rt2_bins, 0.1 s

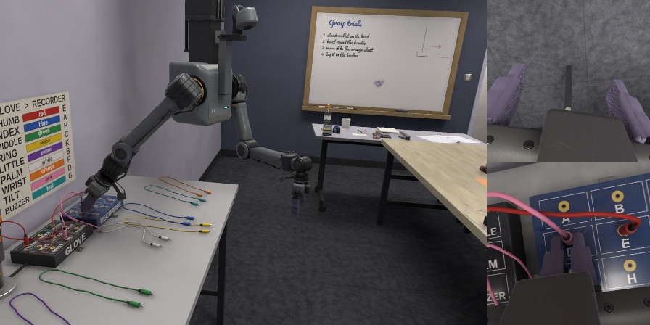R -129 -622 866, -55 -18 -82, -30 95 0, 11. L 488 47 745, 0 0 -100, 0 -100 0, 94. Base. Camera 880 -1548 1436, -38 88 -29, 91 41 5

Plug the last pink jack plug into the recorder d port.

0 128 128 127 128 128 128 254 128 128 128 128 128 128 0 128 128 128
